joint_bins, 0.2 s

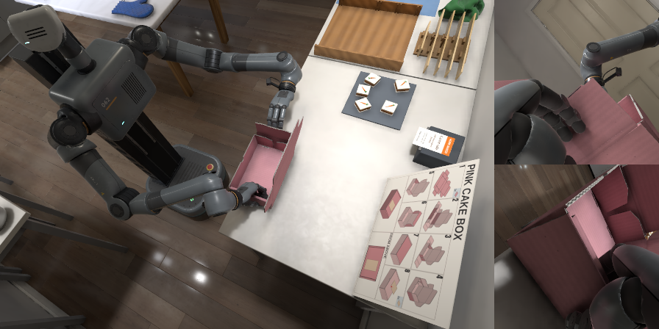R joints 41 30 -26 84 65 -72 -70, 676 -116 825, 41 -4 -91, -6 100 -7, 3, tips 14 41 122, 25 61 123, 6 61 123, -14 60 121. L joints 35 34 -2 71 113 -83 -74, 634 168 903, 13 -70 -71, -7 70 -71, 41, tips 17 -18 124, 26 -75 125, 6 -75 124, -15 -76 121. Torso joints 581. Base. Camera 923 -342 1768, -33 33 -89, 89 43 -17

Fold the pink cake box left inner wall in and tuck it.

128 128 128 128 128 128 128 0 128 128 128 128 128 128 128 128 128 128 128 128 126 120 121 138 118 141 122 111 128 128 128 128 128 128 128 128 128 128 128 128 128 128 128 128
